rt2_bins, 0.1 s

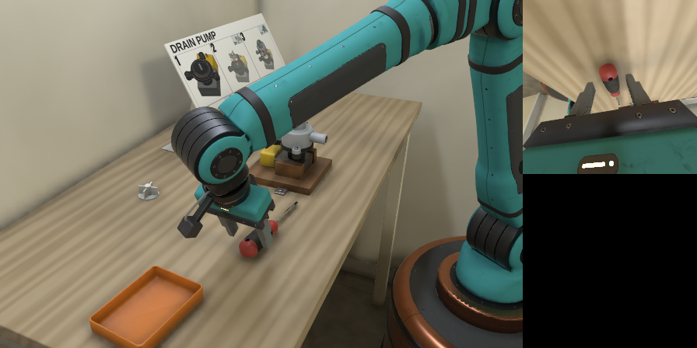R 622 369 45, -16 -40 -90, 93 -37 0, 56. Camera 508 1040 526, 12 -87 -48, -99 -13 0

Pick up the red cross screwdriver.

0 127 126 123 128 128 128 125
